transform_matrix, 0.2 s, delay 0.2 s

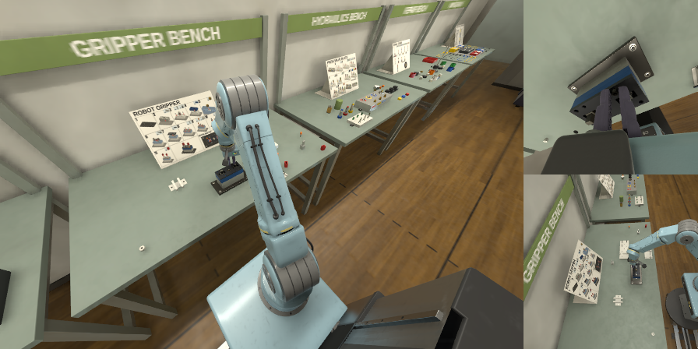R 572 -126 97, 0 0 -100, -41 -91 0, 11. Base. Camera 3 136 664, 54 -43 -73, -62 -78 0
matrix: 0.910 -0.414 0.005 0.572 -0.414 -0.910 0.002 -0.126 0.003 -0.004 -1.000 0.097; gripper: 0.011
base: 0.000 0.000 0.000

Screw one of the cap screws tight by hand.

matrix: 0.908 0.418 0.000 0.568 0.418 -0.908 0.005 -0.126 0.002 -0.005 -1.000 0.097
